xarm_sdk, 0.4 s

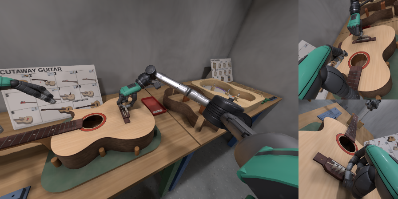R 553 -132 987, 0 25 -97, 0 97 25, 0, tips 17 39 107, 19 54 109, 7 45 62, -10 42 56, -22 42 51. L 483 154 1102, -6 -27 -96, -53 82 -20, 96, tips 15 12 123, 21 -106 124, 4 -106 125, -13 -107 122, -28 -104 102. Base. Camera 145 -42 1303, 74 -41 -54, -45 -89 6
right.set_servo_cartesian([553.3, -131.5, 986.9, 165.7, -0.1, -179.9])
right.set_gripper_position(0)
right.move_thumb(17.1, 38.6, 106.7)
right.move_index(18.6, 54.5, 109.2)
right.move_middle(6.6, 45.0, 62.3)
right.move_ring(-10.0, 42.4, 55.9)
right.move_little(-21.8, 42.0, 51.1)
left.set_servo_cartesian([482.7, 154.0, 1101.7, -168.1, -11.2, -149.5])
left.set_gripper_position(850)
left.move_thumb(15.0, 12.0, 123.1)
left.move_index(21.1, -105.7, 124.2)
left.move_middle(4.0, -106.2, 125.3)
left.move_ring(-12.5, -106.9, 121.5)
left.move_little(-28.1, -104.4, 102.2)
base.move(0.0, 0.0, 0.0)

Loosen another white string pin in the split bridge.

right.set_servo_cartesian([553.6, -131.6, 984.5, 165.7, -0.1, -179.9])
right.move_thumb(18.6, 49.1, 100.7)
right.move_index(20.6, 44.6, 102.8)
right.move_middle(6.6, 45.0, 62.2)
right.move_ring(-10.0, 42.6, 55.8)
right.move_little(-21.5, 42.0, 51.0)
left.set_servo_cartesian([482.6, 154.1, 1101.7, -168.1, -11.2, -149.5])
